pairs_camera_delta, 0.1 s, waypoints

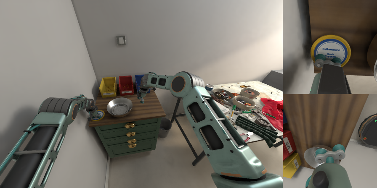R -6 49 788, -22 70 68, 52 67 -53, 40. L -379 197 811, 1 69 73, 100 1 -1, 0. Camera 1544, 0 -80 -61

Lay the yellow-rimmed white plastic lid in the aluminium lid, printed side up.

R: position x=+0 y=+0 z=+0 rotation rx=+0.3 ry=-0.1 rz=+0.0 | L: position x=+0 y=+1 z=+1 rotation rx=+0.1 ry=+0.1 rz=-0.1
